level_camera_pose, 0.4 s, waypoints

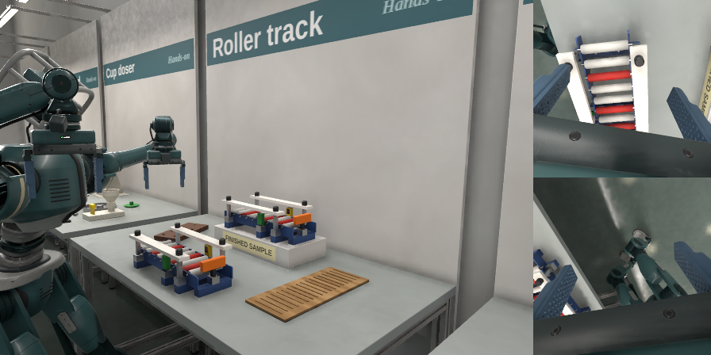R -407 128 777, 0 100 0, -81 0 -59, 110. L -357 202 1343, 0 100 0, 91 0 40, 110. Base. Camera 468, 0 13 99, 100 -1 0
R398532444500600500419500441110 L411551586500600500591500540110 B500500500

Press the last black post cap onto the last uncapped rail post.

done
